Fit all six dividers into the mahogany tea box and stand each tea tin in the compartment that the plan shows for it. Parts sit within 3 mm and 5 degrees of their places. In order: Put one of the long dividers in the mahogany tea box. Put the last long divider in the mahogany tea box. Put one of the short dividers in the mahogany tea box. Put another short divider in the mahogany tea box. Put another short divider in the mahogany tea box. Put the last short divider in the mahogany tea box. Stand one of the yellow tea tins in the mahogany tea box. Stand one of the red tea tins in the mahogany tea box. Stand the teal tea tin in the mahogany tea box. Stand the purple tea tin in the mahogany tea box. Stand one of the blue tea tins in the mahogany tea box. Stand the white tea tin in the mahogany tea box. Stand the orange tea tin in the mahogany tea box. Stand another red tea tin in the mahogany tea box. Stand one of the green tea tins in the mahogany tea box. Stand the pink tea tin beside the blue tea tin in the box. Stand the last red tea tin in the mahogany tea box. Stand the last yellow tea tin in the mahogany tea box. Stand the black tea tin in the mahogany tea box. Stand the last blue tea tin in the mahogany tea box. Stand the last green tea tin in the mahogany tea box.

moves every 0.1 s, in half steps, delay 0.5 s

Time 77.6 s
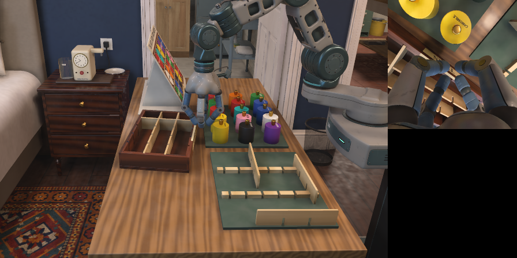C525 R515618521500600498497498400021t500480657i520500657m500520657r480500657e574521545

R551496447500464500500
R551496449500464500500
R551496449500464500500
R549496447500462500500
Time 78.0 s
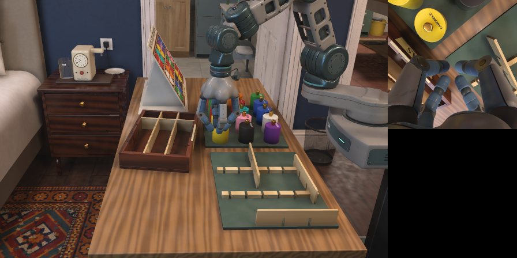C525 R525618511501600498521498402021t500480657i520500657m500520657r480500657e580518542

R549498449502464500500
R547498453500466500500
R541506459500470500500
R527522473500480500500
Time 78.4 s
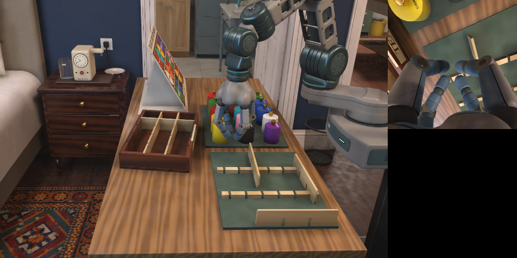C525 R536617500501600499547498412021t500480657i520500657m500520657r480500657e585516538

R516532486500490498500
R506532496
R502522500
hold
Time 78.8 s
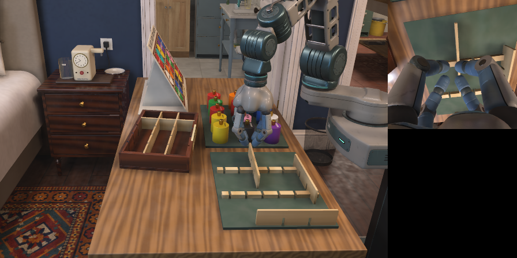C525 R546618489500600499569499428021t500480657i520500657m500520657r480500657e589515534

R500502500
hold
hold
R500504498500500502500
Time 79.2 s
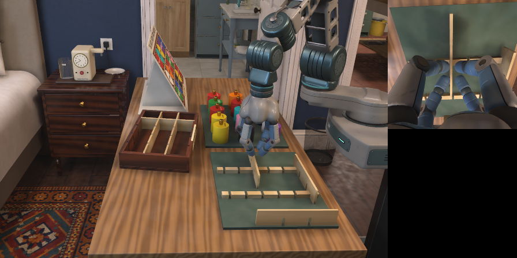C525 R547623488501600500571499429021t500480657i520500657m500520657r480500657e587516531

R498510496
R498516494502500502500
R498520496t500501500
R500524496t500504498i495500498m500495498r505500498
R500524498t500501500i501500500m500501500r499500500e492512494
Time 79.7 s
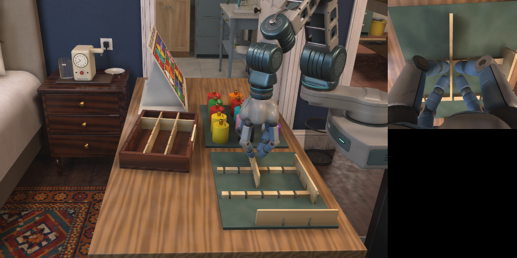C525 R547624488501600500571499429021t500480657i520500657m500520657r480500657e587517531

R500518500t500504498i493500497m500494497r507500497
R500512500t500508496i488500494m500488494r512500494
Rt500512494i481500490m500482490r519500490
R500502500t500509496i486500493m500486493r514500493
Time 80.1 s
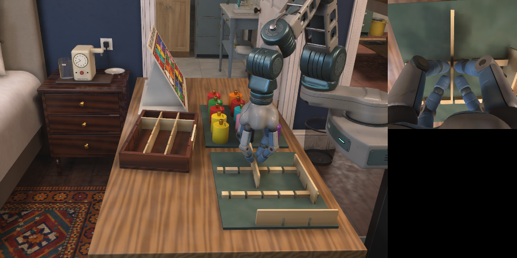C525 R547628487500600500571500429019t500481657i519500657m500519657r481500657e585518528

Rt500508496i485500492m500486493r515500492
Rt500509495i484500491m500485492r516500491
Ri484500490m500484491r517500490
hold
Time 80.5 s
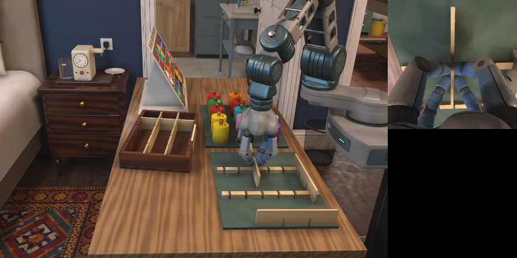C525 R547631486500600500571500429008t500486655i513500654m500513654r486500654e584519527

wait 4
Rt500505498i492500496m500492496r509500496
Rt500500499i501500500m500499500r500500499
R500502504t500498500i502500500m500502500r498500500
R500504510
R500504512t500501500i497500499m500497499r503500499
Rt500507497i488500494m500487494r513500494
Rt500512494i481500489m500480489r520500489
Ri482500490m500482490
Rt500510495r518500490
